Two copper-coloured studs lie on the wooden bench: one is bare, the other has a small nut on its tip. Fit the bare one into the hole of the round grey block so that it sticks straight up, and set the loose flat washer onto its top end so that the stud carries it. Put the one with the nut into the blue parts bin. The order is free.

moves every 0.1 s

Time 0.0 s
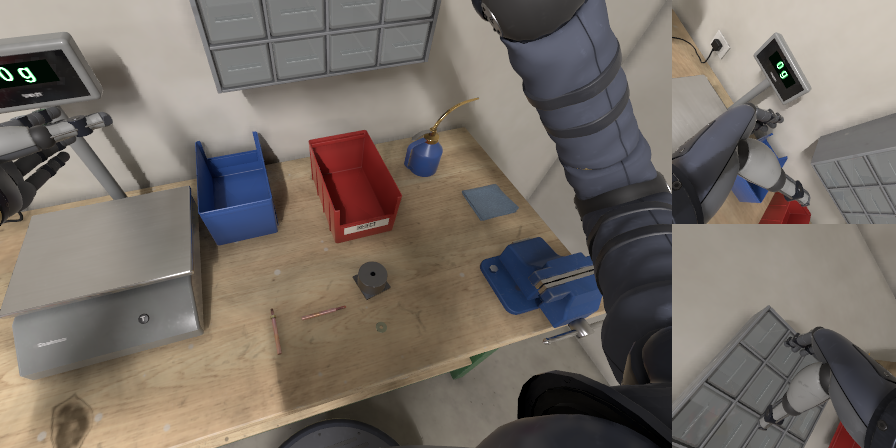C553 R528524377435513575575495566096t515488623i521606624m504606625r487607622l472604602e593580319 L428559331550513586585471455096t515512623i521394624m504394625r487393622l472396602e391608240

hold
Lm500502500
Li498500500m500519499r500511501l500502501
Li496500500m500544485r500542494l502524507
Li495500500m502556462r502564467l506554496
Li496500500m502543456r503553448l507562468
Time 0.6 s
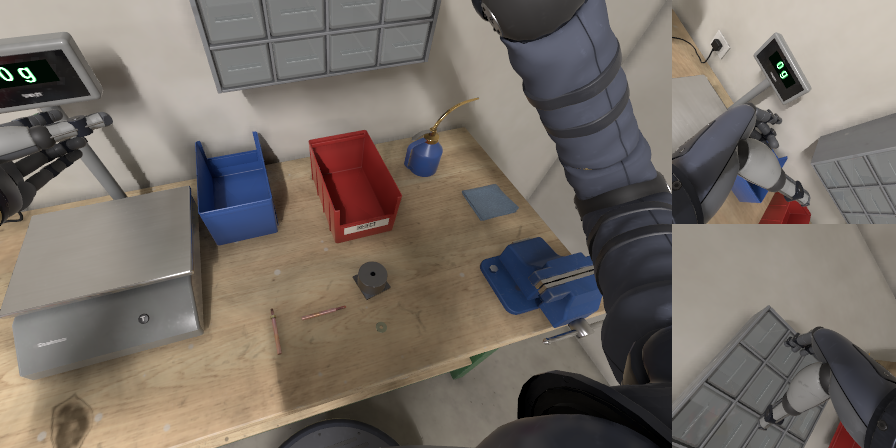C553 R528524377435513575575495566096t515488623i521606624m504606625r487607622l472604602e593580319 L428559331550513586585471455076t515512623i517395624m505446601r488448605l476435606e391608240

Lm502520467r502525452l504540454
Ll502514464
Lm500501493
Lt500499500i500503501m500500495r500500497l501499493
L501501500500501501500t500491501i500514501
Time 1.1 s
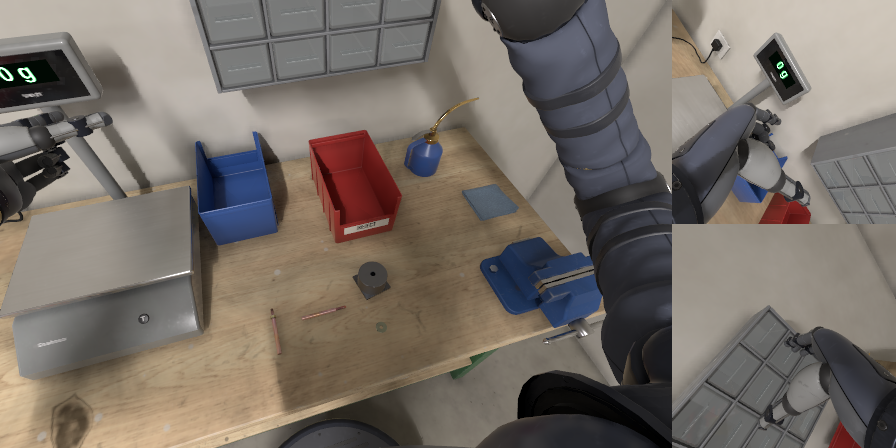C553 R528524377435513575575495566096t515488623i521606624m504606625r487607622l472604602e593580319 L428559331550513586585471455071t515512623i515395624m506457576r490460567l479462563e391608240

L502503501501502502500t500488501i500516499
L505507503501505504500t500486500i500514496
L508512505502508507500t500488494i500512485
L511516507503511510500t500487487i501512484
L512518508503513512500t501488484i501510488
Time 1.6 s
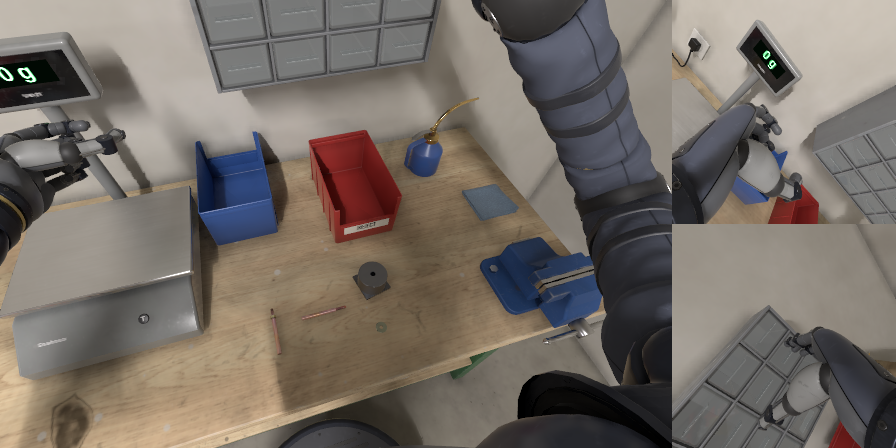C553 R528524377435513575575495566096t515488623i521606624m504606625r487607622l472604602e593580319 L432565333559517579580483443035t516490616i516422610m506457574r490460566l479461559e390609235

L513519508503514512500t501489487i501510495
L514519508503515512500t501487493i501509499
L514520507503515513500i501505500
L513520505504514513500t500496499i500504500
L512521502504514512500
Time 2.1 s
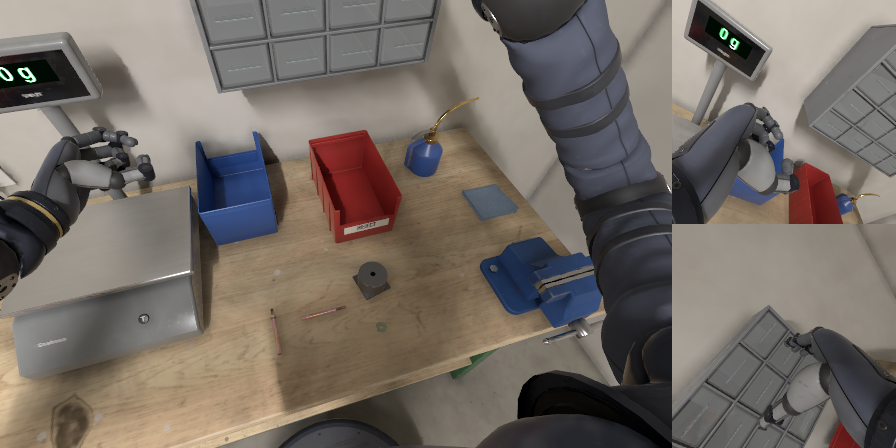C553 R528524377435513575575495566096t515488623i521606624m504606625r487607622l472604602e593580319 L439575336572527564566503425017t517476606i517431608m506457574r490460566l479461559e386605228

L512521499503514512500t500501500e484482491
L512521498503514512500t500498500
L512520497503515513500t501497500
L512521496503515513500t500497499i500504498
L512521496504514512500t500499500i500501500
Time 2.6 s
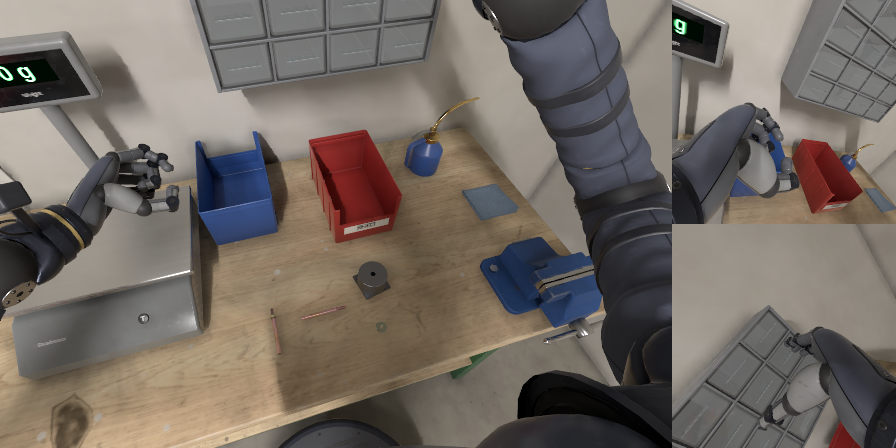C553 R528524377435513575575495566096t515488623i521606624m504606625r487607622l472604602e593580319 L447588334579543544538522410013t517474606i517434607m506457574r490460566l479461559e378595225

L512521495504514512500i500499500
L512521494503514513500t500500501
L511521493503514513500i500499500
L511520492503515512500
L511520492503515512500
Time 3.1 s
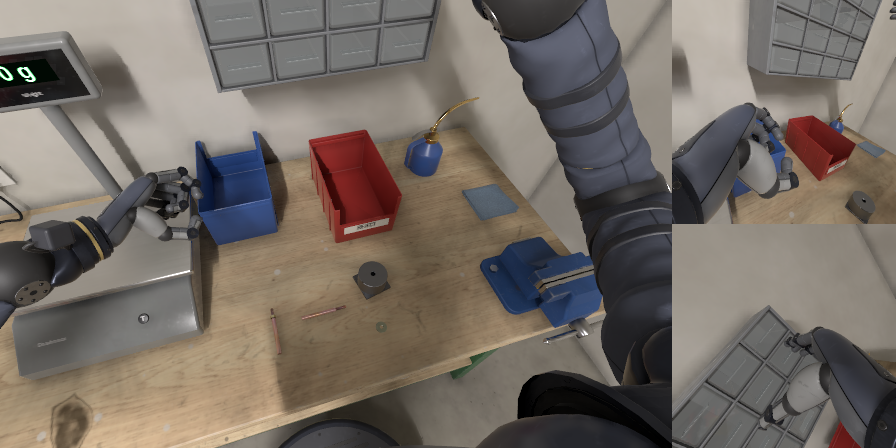C553 R528524377435513575575495566096t515488623i521606624m504606625r487607622l472604602e593580319 L453599330577557528510532406014t517474607i517432608m506457574r490460566l479461559e372583228

L511520492503514513500
L511521491503514513500
L511520491504515513500
L512520491504515513500
L512520490503515513500
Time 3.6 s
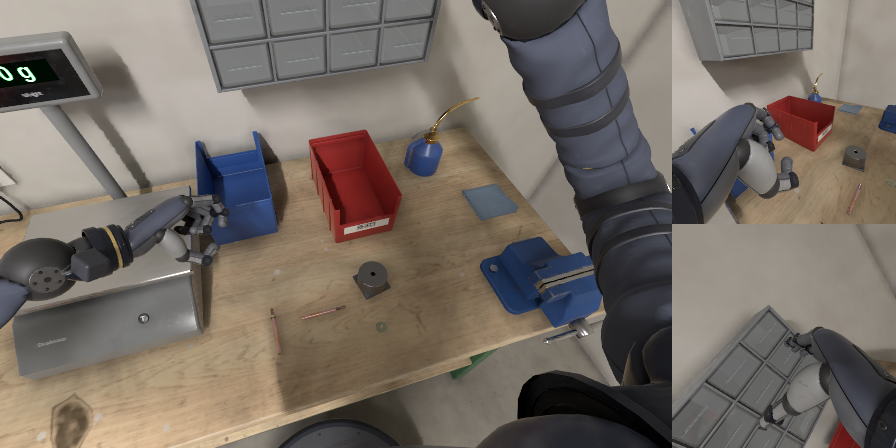C553 R528524377435513575575495566096t515488623i521606624m504606625r487607622l472604602e593580319 L459611325565575511474536411014t517474607i517432608m506457574r490460566l479461559e371578235

L512521490503514513500
L512521490504514513500
L512521490504515513500
L511521490503515513500
L511521490503514513500
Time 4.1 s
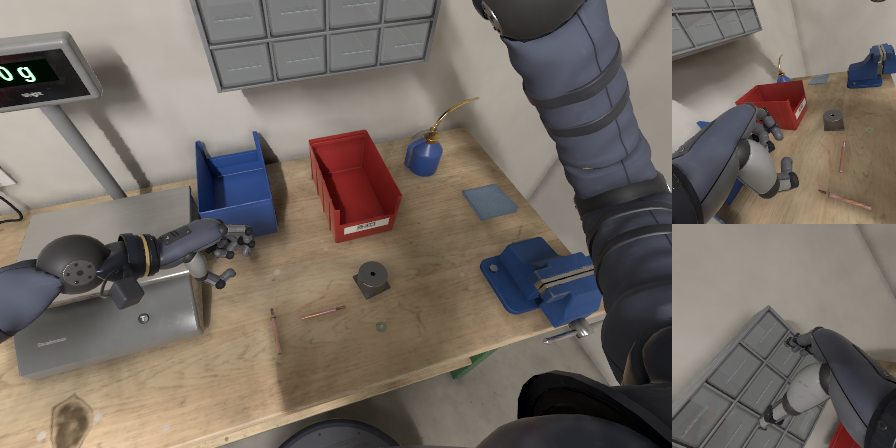C553 R528524377435513575575495566096t515488623i521606624m504606625r487607622l472604602e593580319 L464623319547588501443531424014t517474607i517432608m506457574r490460566l479461559e374581241

L512520490503514512500
L512521490503514512500
L512521490504514513500e507501517
L512521489504514513500
L511521489503514513500
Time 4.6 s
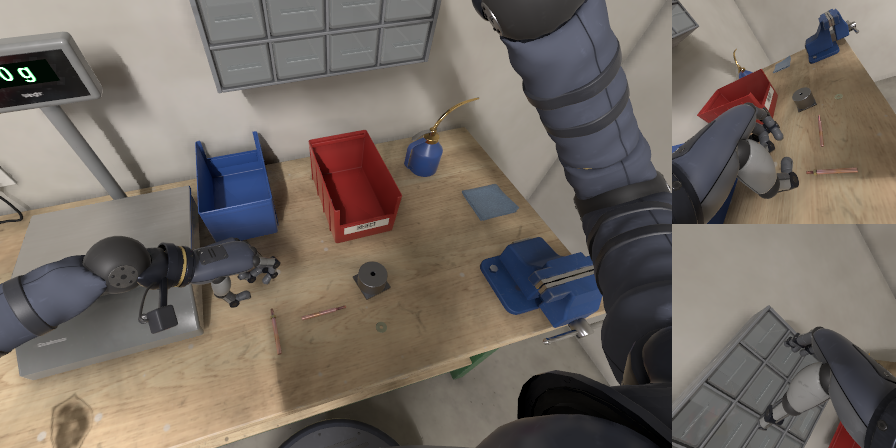C553 R528524377435513575575495566096t515488623i521606624m504606625r487607622l472604602e593580319 L469634314528596498421521442014t517474607i517432608m506457574r490460566l479461559e378583250

L511522489503514513500
L511521490503514512500
L509520490503513511500
L507518490503512510500
L505514492502509508500
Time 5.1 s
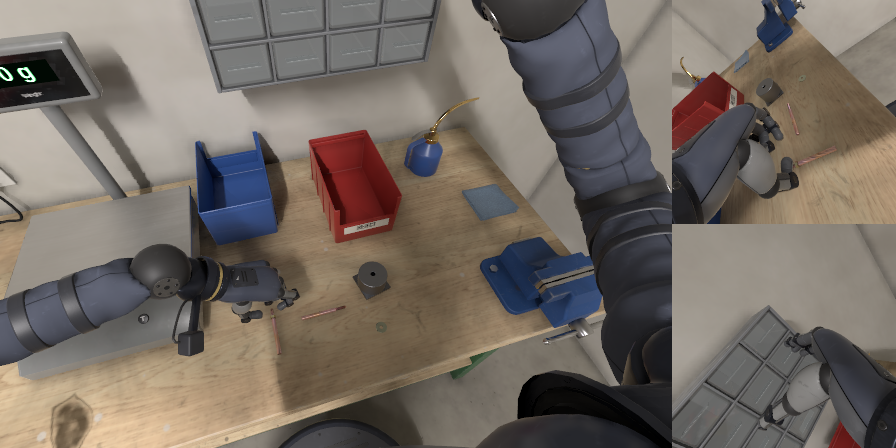C553 R528524377435513575575495566096t515488623i521606624m504606625r487607622l472604602e593580319 L474646308504600499406504466014t517474607i517432608m506457574r490460566l479461559e383586258

L503510495501506506500
L502505497501503503500
hold
hold
L500501499
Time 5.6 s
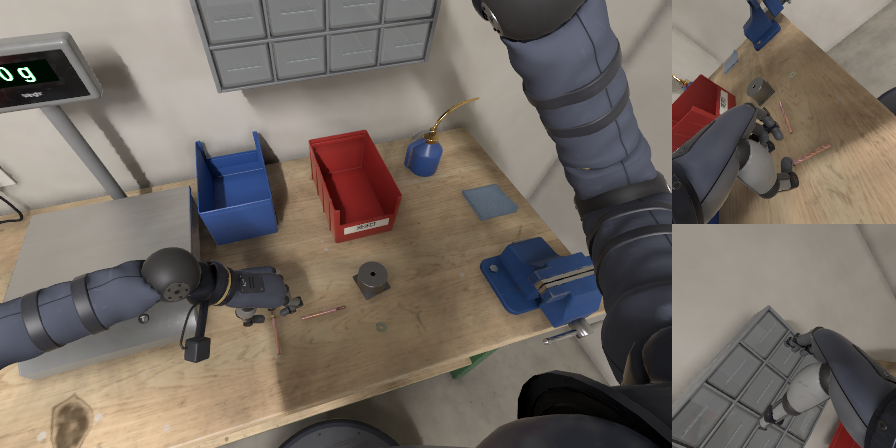C553 R528524377435513575575495566096t515488623i521606624m504606625r487607622l472604602e593580319 L474648307500600500405500469014t517474607i517432608m506457574r490460566l479461559e385586260

L500507498500501500500
L500514496
L500520494500501500500
L499524493500502500500
L499522494
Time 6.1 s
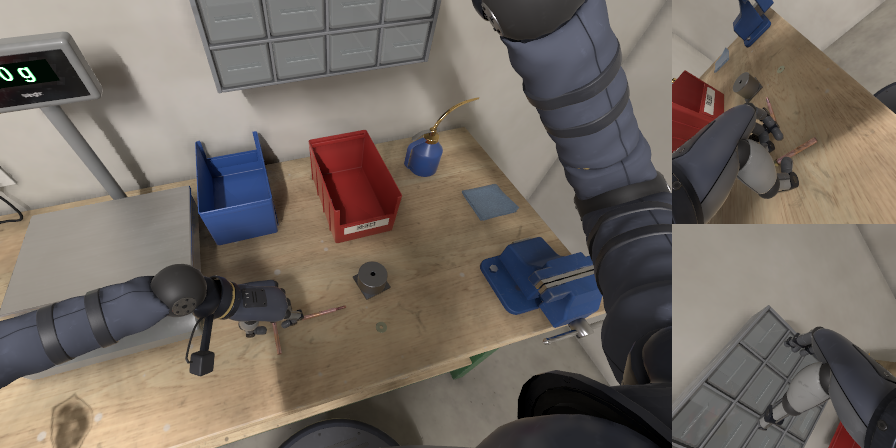C553 R528524377435513575575495566096t515488623i521606624m504606625r487607622l472604602e593580319 L474658304500600500404500472014t517474607i517432608m506457574r490460566l479461559e386590258

L500516497
L501510499
L500506500
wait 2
L500500500
hold
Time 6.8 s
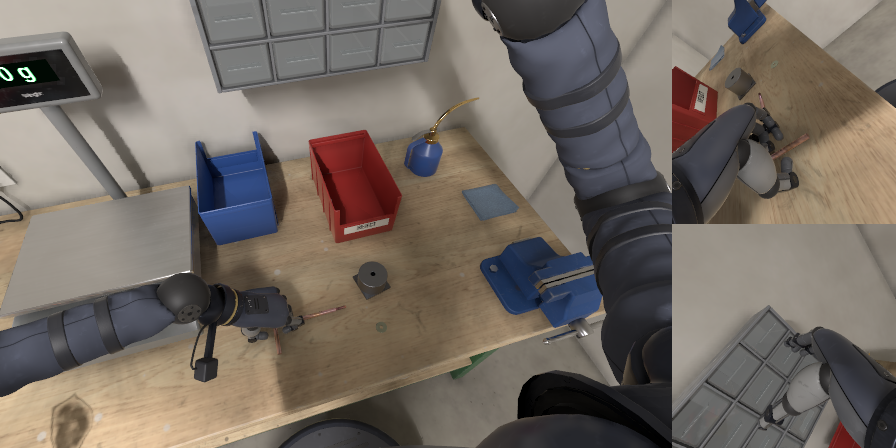C553 R528524377435513575575495566096t515488623i521606624m504606625r487607622l472604602e593580319 L474662304500600500404500472014t517474607i517432608m506457574r490460566l479461559e387592257

hold
L500501500
hold
L500501500
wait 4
L500502499
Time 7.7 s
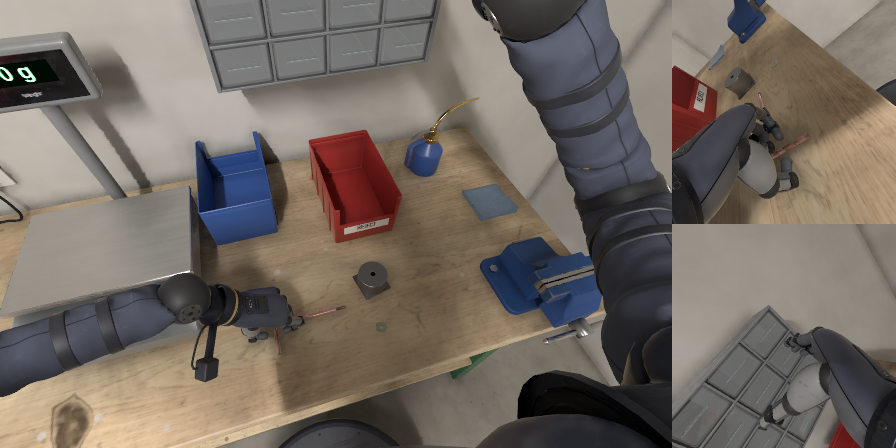C553 R528524377435513575575495566096t515488623i521606624m504606625r487607622l472604602e593580319 L474662304500600500404500472014t517474607i517432608m506457574r490460566l479461559e387592257

L500503499
L500503500
L500503500
L500503500
L500500500
hold
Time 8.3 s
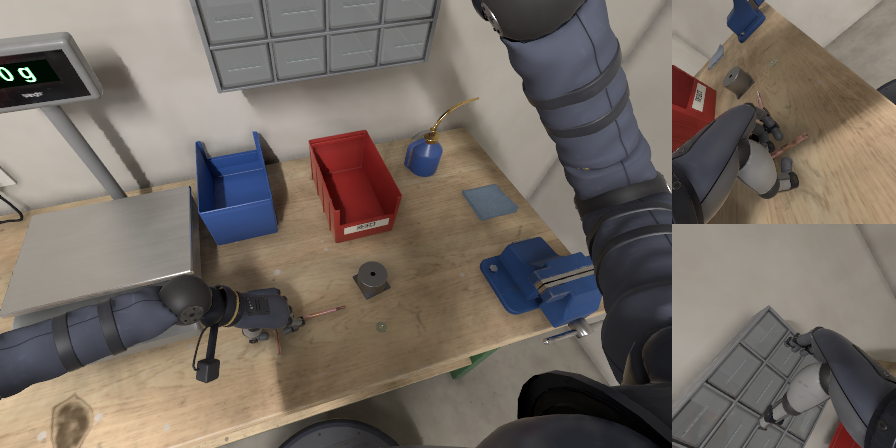C553 R528524377435513575575495566096t515488623i521606624m504606625r487607622l472604602e593580319 L474663304500600500404500472014t517474606i517433607m506457574r490460566l479461559e387593257

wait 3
Li499499501
Lt501498500i500501501
Lt500495500i500504501
L499501500i501505500
L499502500t500496500i501505500
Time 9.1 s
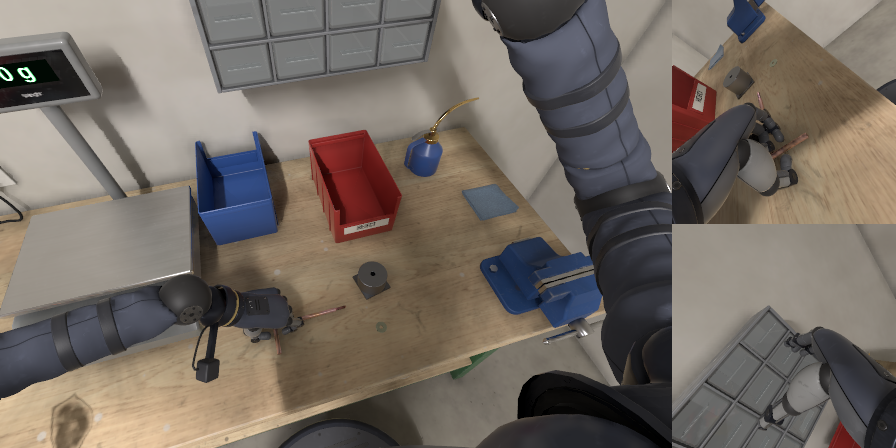C553 R528524377435513575575495566096t515488623i521606624m504606625r487607622l472604602e593580319 L474663304500600500404500472009t517470607i518435608m506457574r490460566l479461559e387593257

Li500505500
Li500505500
Lt500498500
Lt500497500i500505500
L500502499t500497500
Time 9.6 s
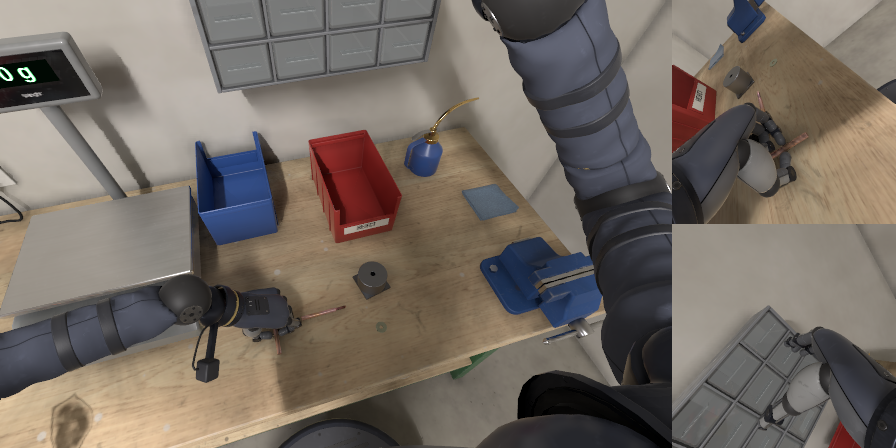C553 R528524377435513575575495566096t515488623i521606624m504606625r487607622l472604602e593580319 L474663304500600500404500472002t517466607i518442607m506457574r490460566l479461559e387593257

Lt500497500i500504501
Lt500497500i500504501
Lt500497500i500504501
L499503499t500502500i500505500
Lt500500499i500502499
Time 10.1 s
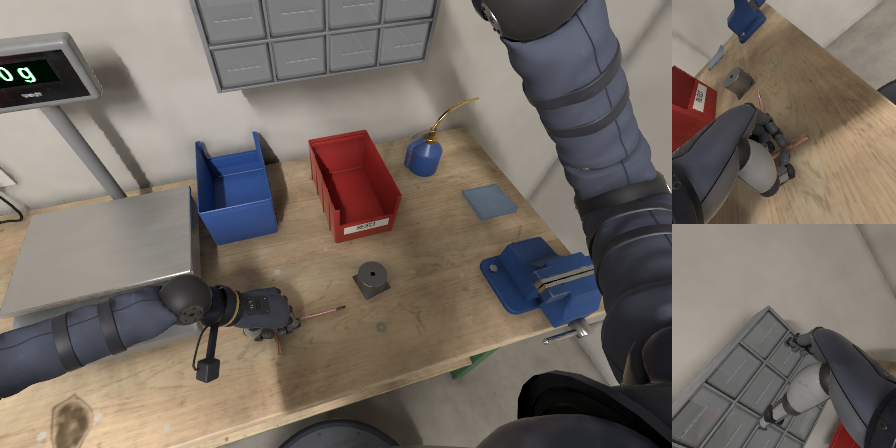C553 R528524377435513575575495566096t515488623i521606624m504606625r487607622l472604602e593580319 L474663304500600500404500472000t517464607i519445608m506457574r490460566l479461559e387593257

L498503499t501497497i501503497m500500498r500500498l500500498
Lt501493496i501504497m500500497r500500497
Lm500500497l501500497
Lm500500497r500500497
Li501505498m500500497r500500497l501499498
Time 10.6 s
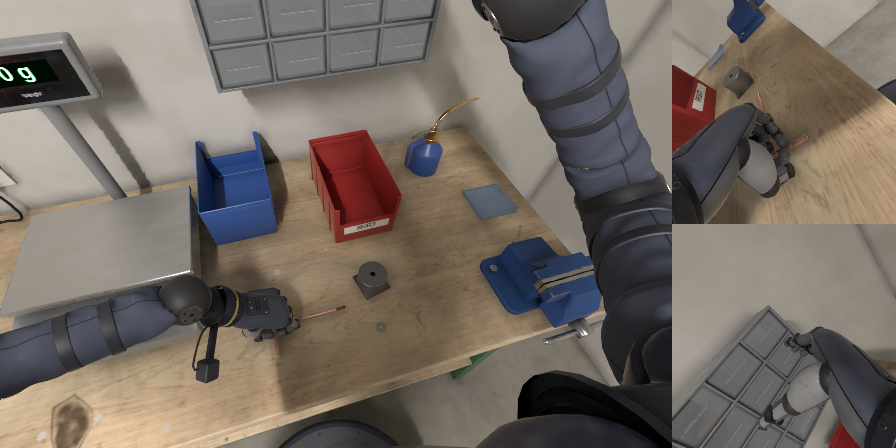C553 R528524377435513575575495566096t515488623i521606624m504606625r487607622l472604602e593580319 L474663304500600500404500472000t518463605i519446607m506457570r490460562l479460556e387593257

Lt501495498m500500497l500500498
Lm500500497r500500497l500500498
hold
L500499499m500500497r500499497l500499498
L500496499
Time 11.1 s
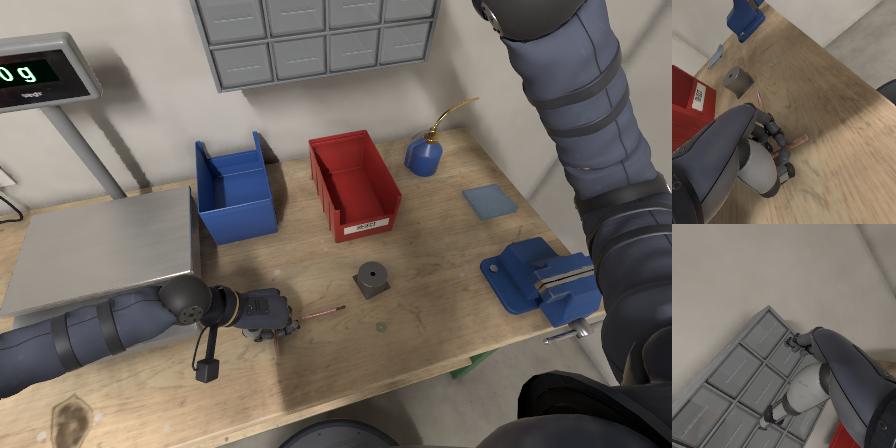C553 R528524377435513575575495566096t515488623i521606624m504606625r487607622l472604602e593580319 L474663304500600500404500472000t518463605i519446607m506457566r490460558l478460553e387593257

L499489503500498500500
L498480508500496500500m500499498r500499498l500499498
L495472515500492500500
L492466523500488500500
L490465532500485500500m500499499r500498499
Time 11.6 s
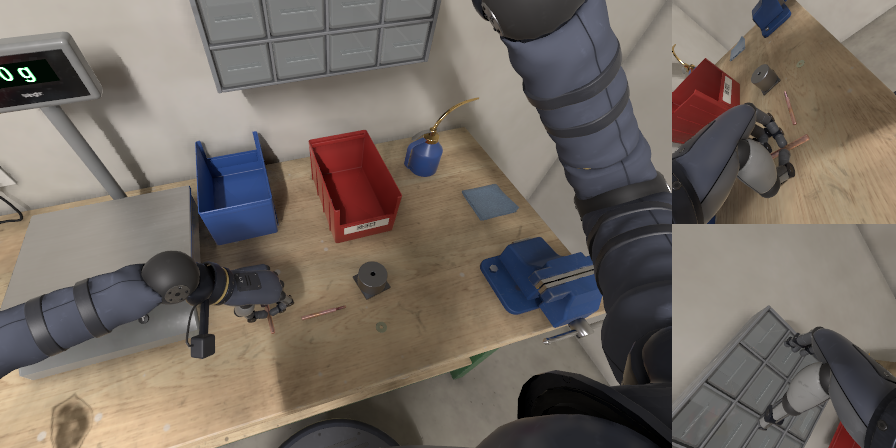C553 R528524377435513575575495566096t515488623i521606624m504606625r487607622l472604602e593580319 L471650312500600500409500459000t518463605i519446607m506456563r490459556l478458551e385589258

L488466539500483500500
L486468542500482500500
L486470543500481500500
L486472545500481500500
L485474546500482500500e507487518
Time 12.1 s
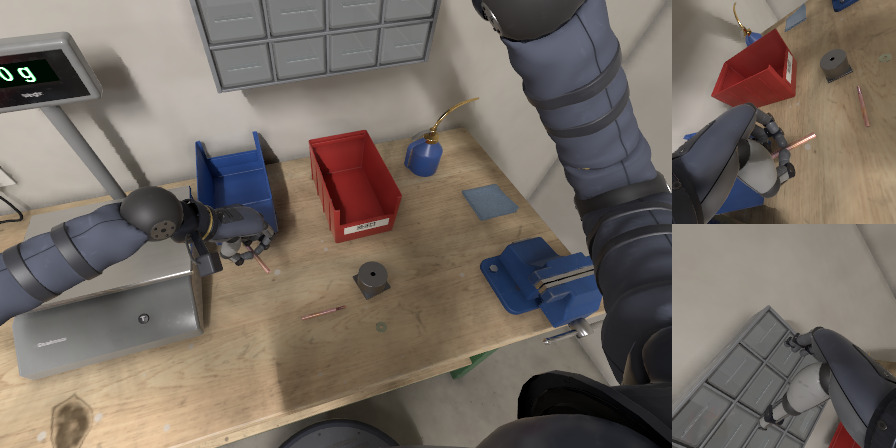C553 R528524377435513575575495566096t515488623i521606624m504606625r487607622l472604602e593580319 L464633335501600499428500430000t518463605i519446608m506455563r490457556l478458551e386583264

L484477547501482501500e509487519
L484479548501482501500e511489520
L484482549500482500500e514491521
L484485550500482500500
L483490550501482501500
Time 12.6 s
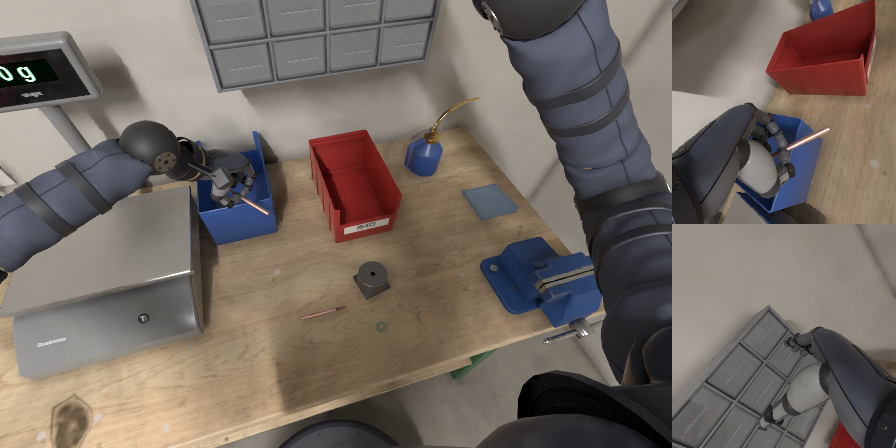C553 R528524377435513575575495566096t515488623i521606624m504606625r487607622l472604602e593580319 L455624361500600499455499411000t518463605i519446608m506455563r490457556l478458551e393577276

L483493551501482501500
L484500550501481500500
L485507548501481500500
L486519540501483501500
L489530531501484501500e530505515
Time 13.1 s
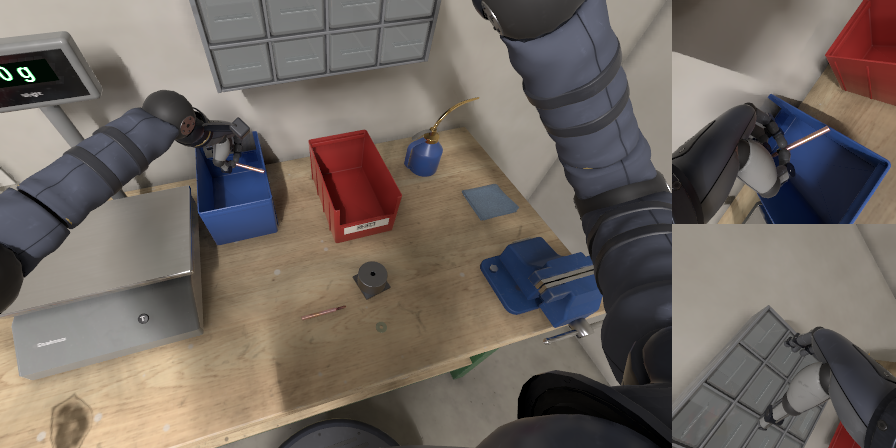C553 R528524377435513575575495566096t515488623i521606624m504606625r487607622l472604602e593580319 L447626384501600499484499401000t518463605i519446608m506455563r490457556l478458551e408576288

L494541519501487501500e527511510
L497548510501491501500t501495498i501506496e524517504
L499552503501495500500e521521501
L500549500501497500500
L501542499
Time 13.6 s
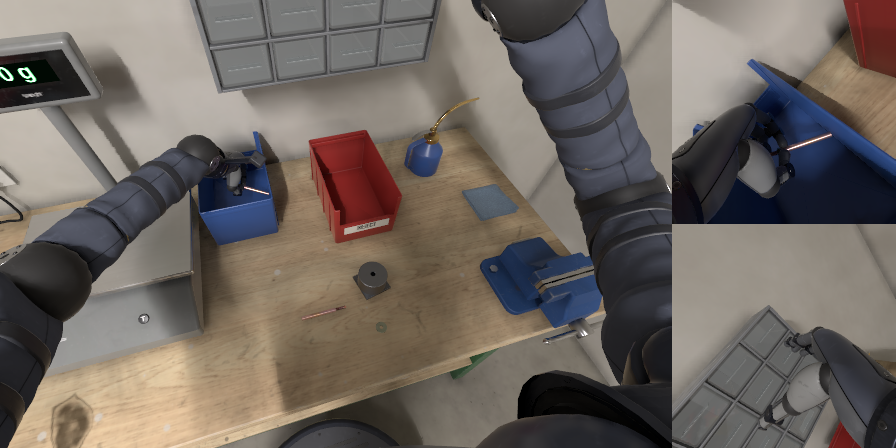C553 R528524377435513575575495566096t515488623i521606624m504606625r487607622l472604602e593580319 L445652389501600499500499400000t518464606i520446608m506455563r490457556l478458551e421584290

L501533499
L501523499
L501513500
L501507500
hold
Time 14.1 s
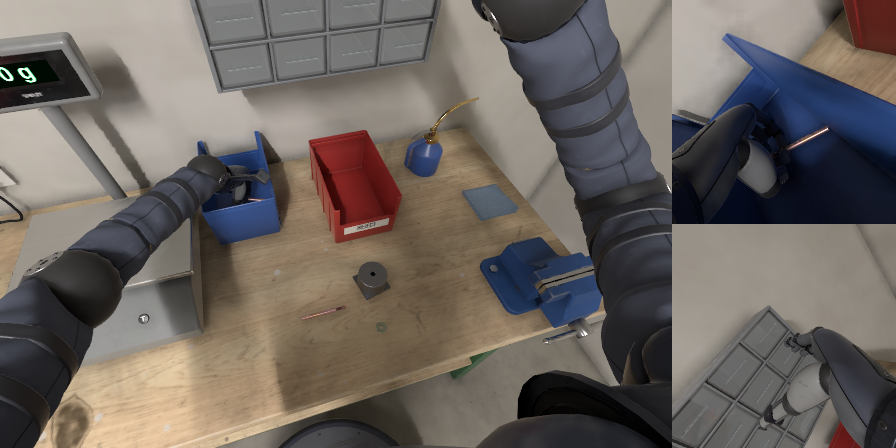C553 R528524377435513575575495566096t515488623i521606624m504606625r487607622l472604602e593580319 L445661389500600500500500400000t518464606i520446608m506455563r490457556l478458551e428588291

L500500500
hold
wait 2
Lt500497499i500504497
Lt500499500i500501500
Lt500501500i500499500
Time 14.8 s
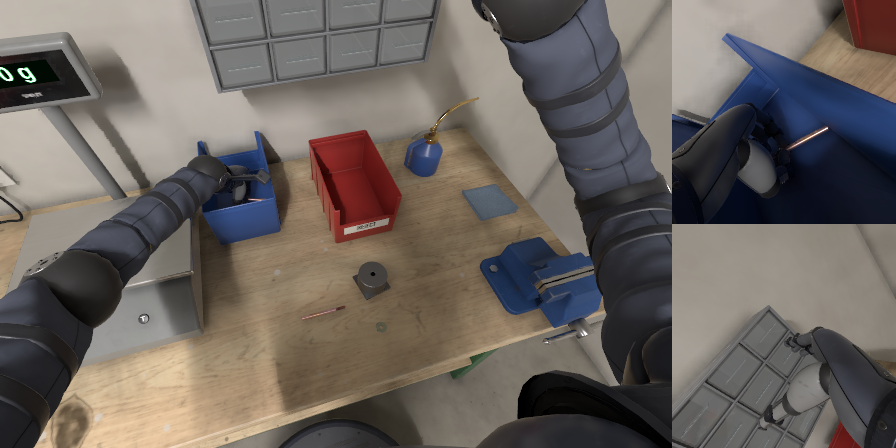C553 R528524377435513575575495566096t515488623i521606624m504606625r487607622l472604602e593580319 L445661389500600500500500400000t517464606i519446608m506455563r490457556l478458551e428588291

Lt500503500i500497500
Lt500504500i500496499
Lt500507502i499492500m500501502r500501501l500501501
Lt500507501i499490500m500501505r500501502
Lm500500506r500502506l501502505
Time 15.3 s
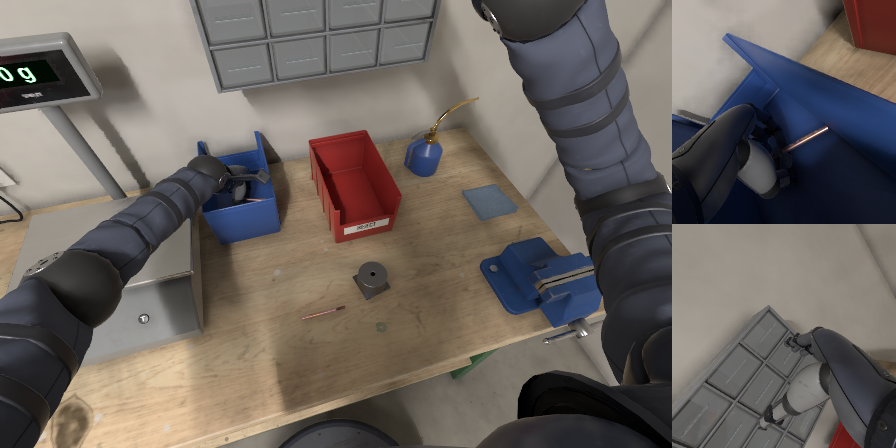C553 R528524377435513575575495566096t515488623i521606624m504606625r487607622l472604602e593580319 L445661389500600500500500400006t517469607i519440607m506455564r490457556l478459551e428588291

Li499495500m500500506r500501504l501501504
Lm500500506r500503505l501502504
L500498500m500501505r500502504l500500504
L500493500l500500504
L500485500m500500502
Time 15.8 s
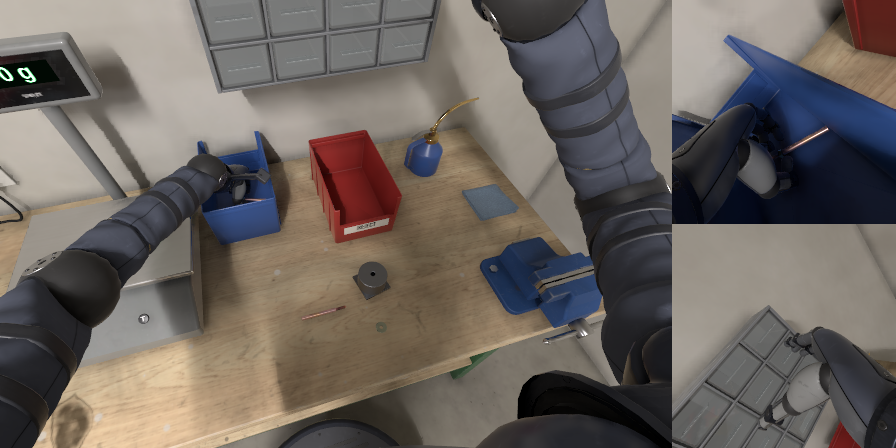C553 R528524377435513575575495566096t515488623i521606624m504606625r487607622l472604602e593580319 L445660389500600500500500400013t518473607i518433608m506456573r490461564l478461558e427588291

L501474500m500500501r500499501
L502463500r500499501
L502454499r500499501e478481501
L504450497r500499501e478478501
L508454490500501500500
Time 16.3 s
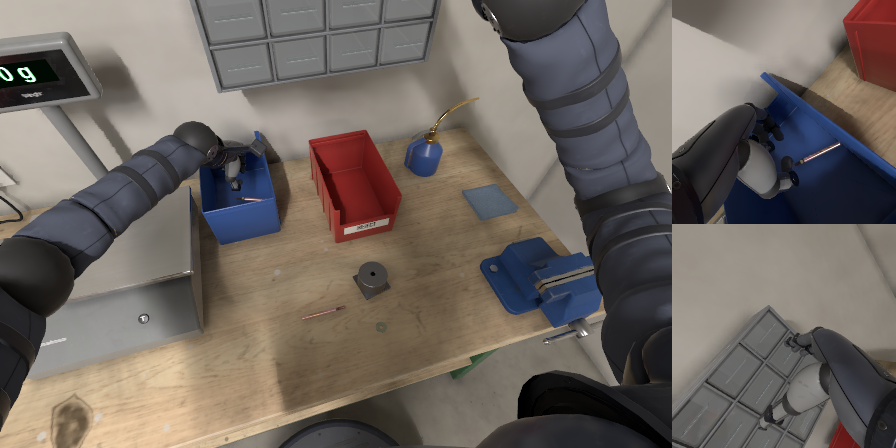C553 R528524377435513575575495566096t515488623i521606624m504606625r487607622l472604602e593580319 L446640389500600501500501400013t518473607i518433608m506456574r490460565l478461560e417580290

L513461481
L517471471499501500500
L522480463499502500500
L525489457
L526495455e484503488
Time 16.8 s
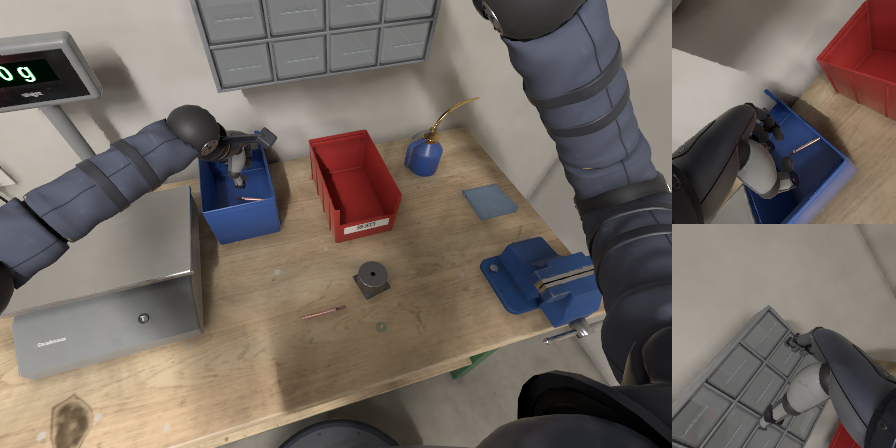C553 R528524377435513575575495566096t515488623i521606624m504606625r487607622l472604602e593580319 L455625376500600501498501400013t518473607i518433608m506456574r490459566l478461560e405578285

L527500454499501500500e488504490
L527504454e492507491
L527508454499502500500
L527512454
L526516455
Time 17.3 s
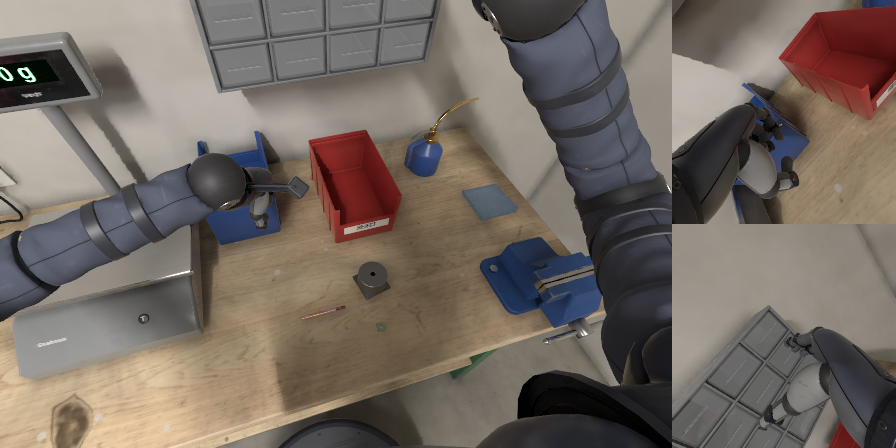C553 R528524377435513575575495566096t515488623i521606624m504606625r487607622l472604602e593580319 L470628349499600501495501400013t518473607i518433608m506456574r490459566l478461560e401582280

L526519456499501499500
L525521458499502500500e506516495
L525523459e508517496
L525526461499501500500e511520495
L524527464e513522494
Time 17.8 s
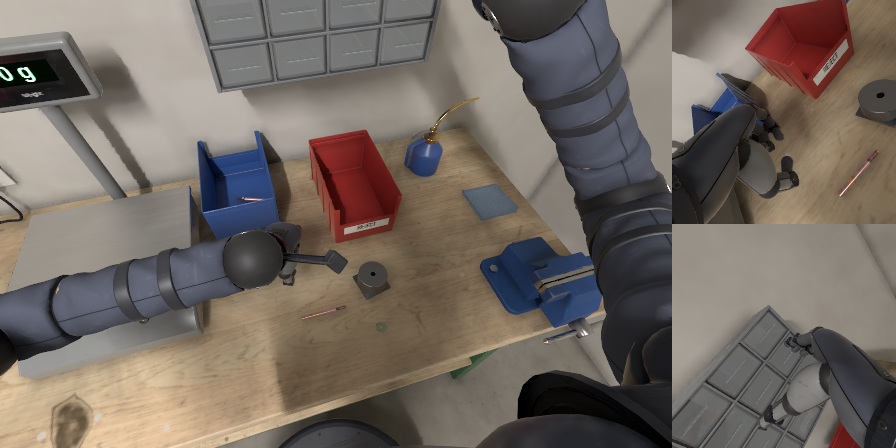C553 R528524377435513575575495566096t515488623i521606624m504606625r487607622l472604602e593580319 L484639326500600500494500400013t518473607i518433608m506456574r490459566l478461560e405593277

L521526472500501500500
L518524479500501500500
L513518488500501500500
L507512494
L503506498
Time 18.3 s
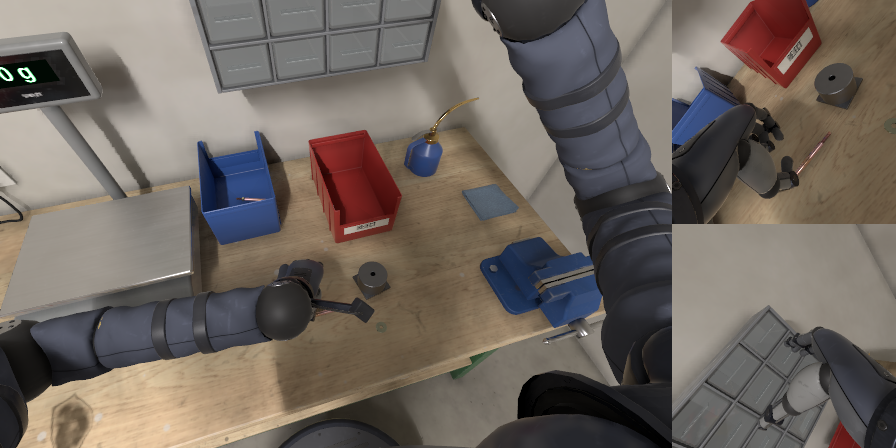C553 R528524377435513575575495566096t515488623i521606624m504606625r487607622l472604602e593580319 L492650317500600500492500400013t518473607i518433608m506456574r490459566l478461560e411601274

hold
hold
L504505500
L508512500
L513520499500499500500
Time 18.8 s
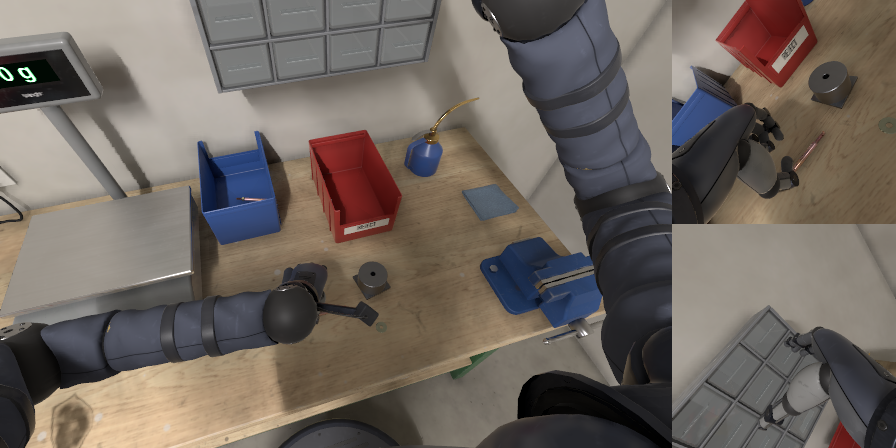C553 R528524377435513575575495566096t515488623i521606624m504606625r487607622l472604602e593580319 L494653316500600500492500400013t518473607i518433608m506456574r490459566l478461560e413602274

L514523498e516510500
L511520498500499500500
L505515499
L501510500
L500506500
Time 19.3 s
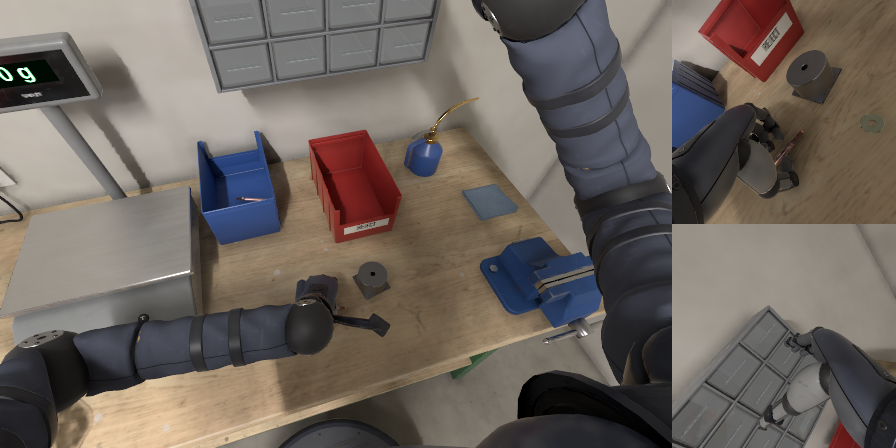C553 R528524377435513575575495566096t515488623i521606624m504606625r487607622l472604602e593580319 L499662316500600500493500400013t518473607i518433608m506456574r490459566l478461560e418607273

L500503500
hold
hold
Lt500495500i500504501
hold
L500501500i500505501
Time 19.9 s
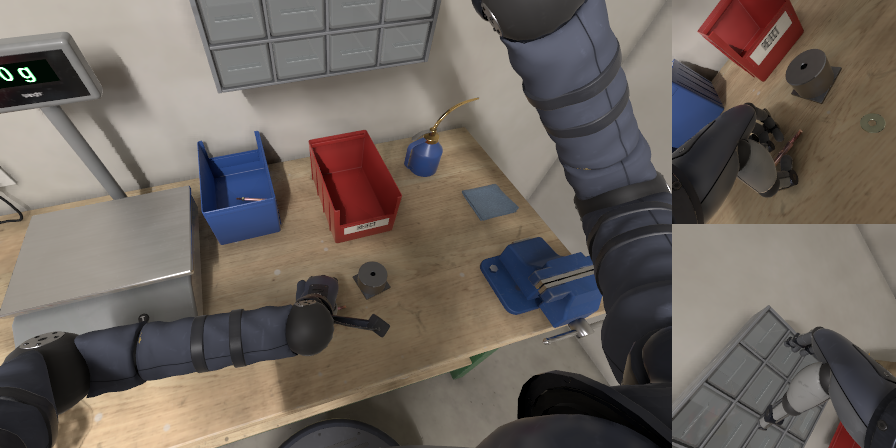C553 R528524377435513575575495566096t515488623i521606624m504606625r487607622l472604602e593580319 L499663316500600500494500400010t517471607i518435608m506456574r490459566l478461560e418607273

Li500505500
Lt500499500i500505500
Lt500499500i501505500
Lt500497500i500505500
Lt500497500i500505500
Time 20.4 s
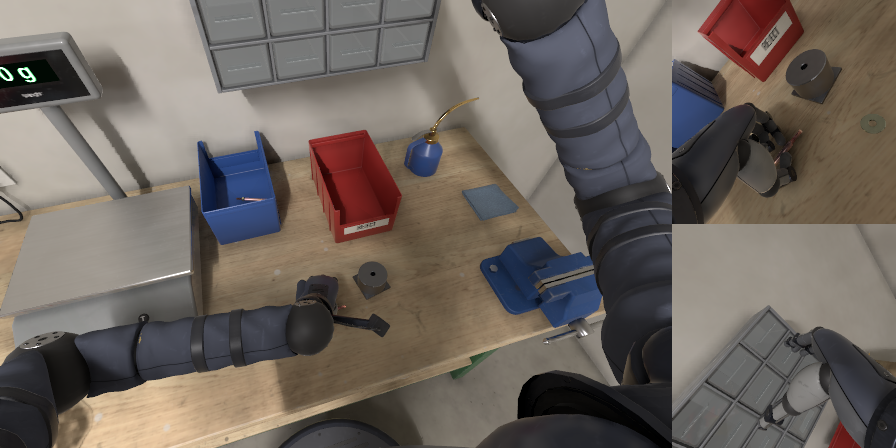C553 R528524377435513575575495566096t515488623i521606624m504606625r487607622l472604602e593580319 L499663316500600500494500400003t517467607i518441608m506457574r490459566l478461560e418607273

Lt500496500i500505501
Lt500498500i500505500
Lt500500499i500501499
Lt501498497i501502497m500500498r500500498l501500498
Lm500500497r500500497
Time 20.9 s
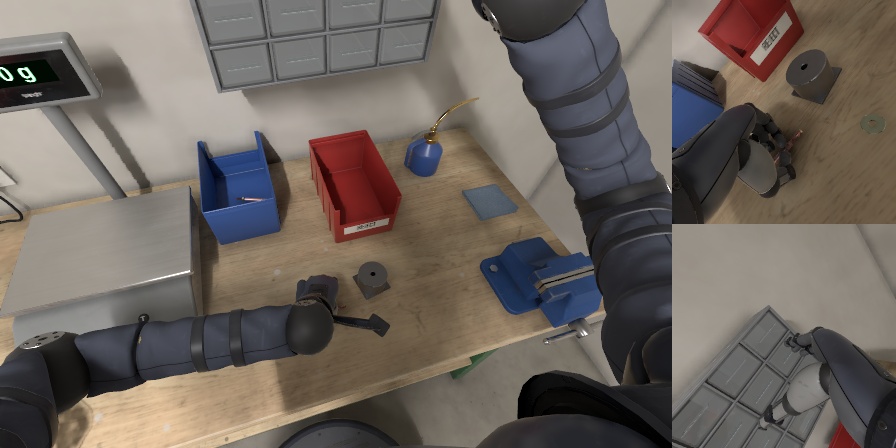C553 R528524377435513575575495566096t515488623i521606624m504606625r487607622l472604602e593580319 L499663316500600500494500400000t518466606i519445607m506457574r490459565l479461559e418607273

Lt501496498i501504499l501500497
Li500503500m500500497r499500497
Lt500497500m500500497l500500498
Lm500500497r500499498l500500498
Rm500499500 Lt500496499r500499498l500499498
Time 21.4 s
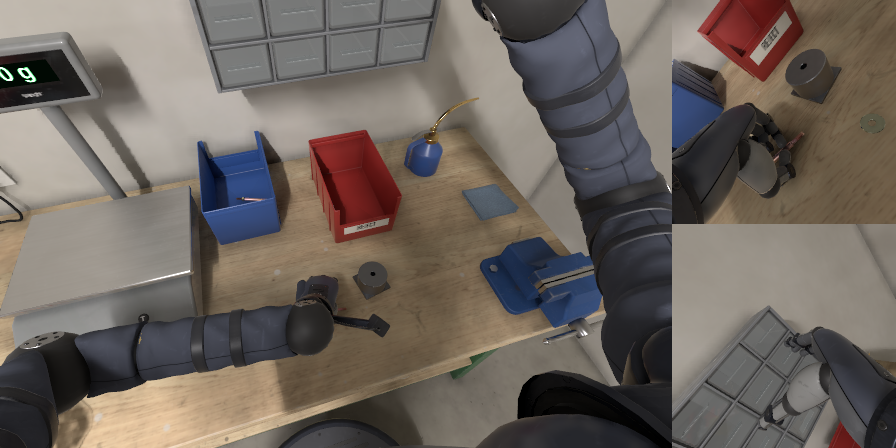C553 R528524377435513575575495566096t515488623i521606624m504606625r487607622l472604602e593580319 L499663316500600500494500400000t518465606i519446607m506456569r490460562l479460556e418607273

Ri498500500m500485500r500492501l500499501 Li500503499m500500498
Ri496500500m500453485r500462496l502480507
Ri495500500m501444465r502437471l505448499
Ri496500500m502456453r502445450l507437472
Rm502481463r502471450l505456452
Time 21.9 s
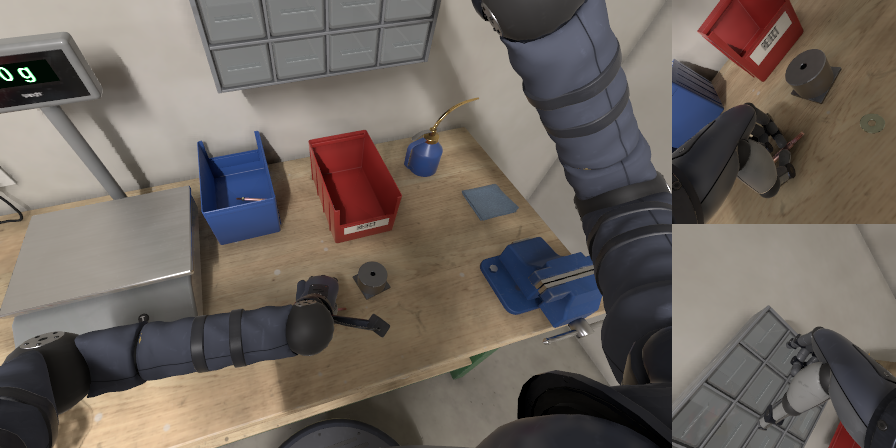C553 R528524377435513575575495566074t515488623i516605624m505549594r489546596l476554602e593580319 L499663316500600500494500400000t518464606i519446607m506456567r490459560l479460554e418607273

Rr501494474l502485459
Rm501499494l500500480
Rr501500498
R500503500500499499500t500508501i500487501r500501496l501500498 L500499500
R501508500500499497500t500512501i500483499 L500497500
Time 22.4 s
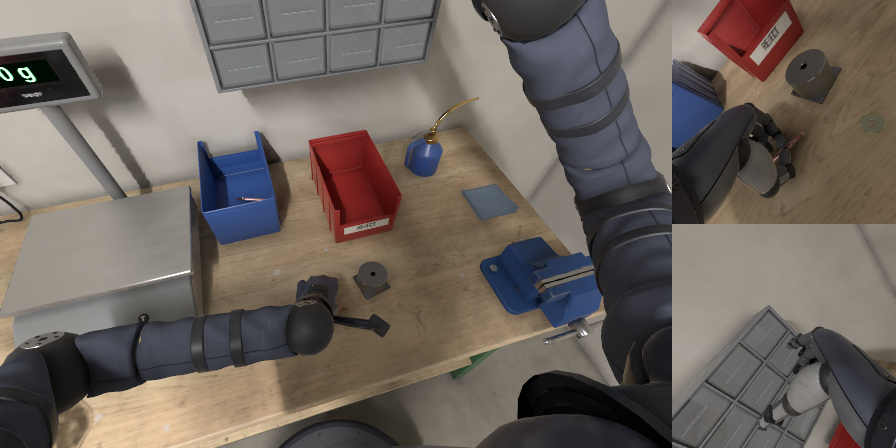C553 R528525377435513575575494566069t515489623i515603625m506544575r490540568l479539560e593580319 L499663316500600500494500400000t518464606i519446607m506456567r490459560l479460554e418607273

R503517501500497494500t500513501i500485496r500500498 L500492500499500498500
R504526502499495491500t500511498i500487486 L501486501499501495500t500495498i501505498r500499499l500500499
R506536502499494488500t500511492i501488485e532508474 L503481503498503491500i501505497m500499498r500499498
R507543501499492485500t501514483i501489488e536504469 L505478504497504488500t501494498i501506497l500499498
R507548501499491484500i501490495e536501466 L509477505496504485500t501493497i501507496m500499497r500499498
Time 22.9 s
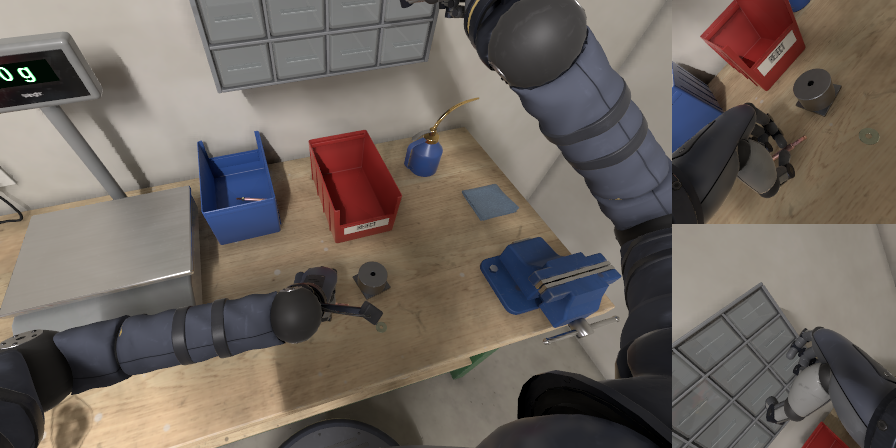C553 R530541377432527568566482573035t516510617i516577609m506544575r490540566l479539560e606584308 L500655317512599497490498401000t517464606i519446608m506456565r490458558l478459553e413604273

R507548501499491484500t501510489i500498498e533497467 L512479507496505483500
R507548500499492483500t500506497i500499499e530490470 L514480508496505482500
R508548498499492483500i501494498m500500498r500500499l500500499 L515482509496505482500m500500499r500500498l500500499
R508548494499491483500t499501499i500497500m500500499r500500499l500501500 L517483509496505482500
R509547491498491484500t500503499r500501500l500500501 L517485510495505482500
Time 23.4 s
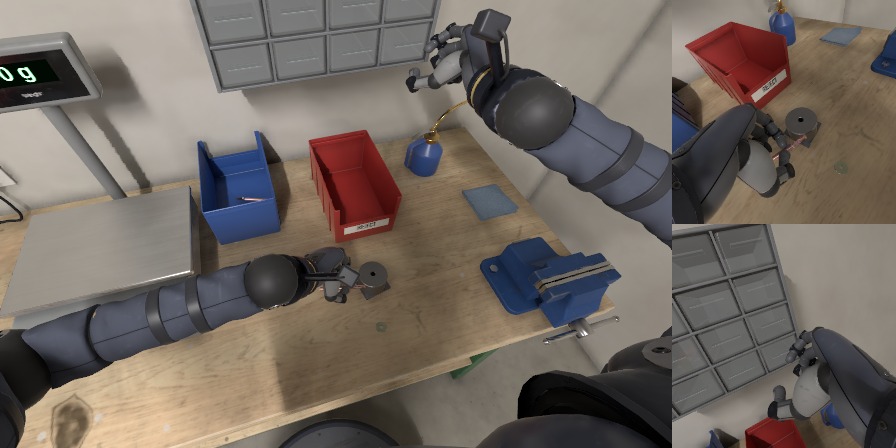C553 R534568376434549557545465582021t516520607i517569607m506544574r490540566l479539559e622579292 L510645321542590487480495402000t517464606i519446608m506455563r490457556l478459552e409602272

R510546488498491484500i500498500r500501500l500500501 L518485509495505482500
R511545485499492483500t501509498i502490497m500500498r500500498l500500498 L518486509496505482500e501495505
R511544482499492483500t500501500i500499500m500500501r500499500l500500499 L519486510496505482500
R511542480499491484500i499504501 L519487510496505482500
R511541479498491484500t500497501l500500501 L519489509496505482500
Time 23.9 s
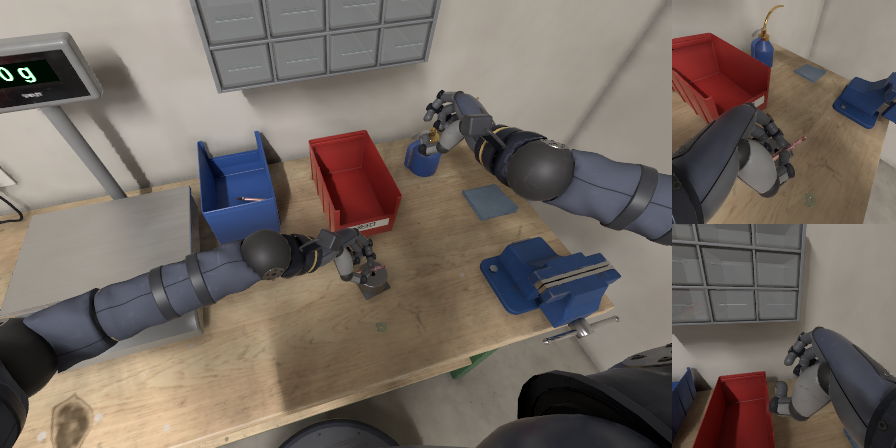C553 R540593367443568546520457588016t517525606i517567607m507544574r490540565l478539559e631567281 L521636325567570475469496405000t517464606i519446608m506455563r490457556l478459551e410599275

R511541477498492483500 L518494508495505483500
R511540475499492483500 L515500508495505484500
R512539473499491483500 L511505507496504485500
R512539473498491483500 L506508504497502488500
R512539473498491483500 L502507501499502492500
